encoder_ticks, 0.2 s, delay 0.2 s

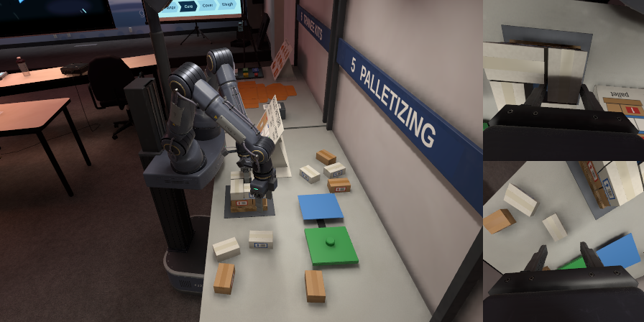R joints 11 24 -15 100 -16 50 4, 427 -394 191, 0 0 -100, 33 95 0, 66. L joints -59 61 -12 100 -3 35 65, 317 -132 96, 0 0 -100, -18 98 0, 66. Torso joints 582. Base. Camera 530 -1178 919, -18 80 -57, 98 17 -7
2171,2317,1874,3183,1870,2614,2093,66,1372,2744,1911,3185,2017,2450,2784,66,582,0,0,2048

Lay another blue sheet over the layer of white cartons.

2190,2320,1888,3186,1904,2596,2078,95,1365,2713,1910,3182,2017,2483,2784,66,582,0,0,2048
